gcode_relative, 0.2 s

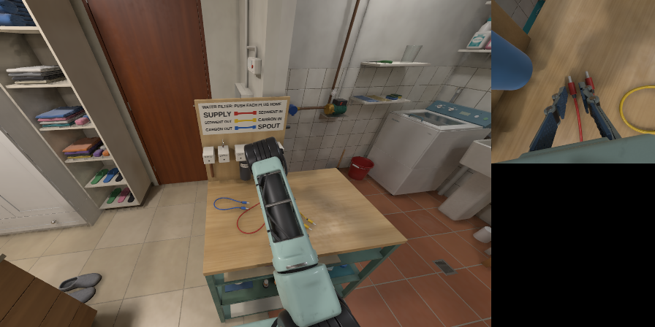R 698 -165 26, 28 -34 -90, -78 -63 0, 29. Base. Head -9 35. Camera 7 122 743, 80 -12 -58, -15 -99 0

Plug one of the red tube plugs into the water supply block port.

G91 G1 X1.2 Y0.8 Z-0.1 A0.1 B0.5 C0.0 S18.9
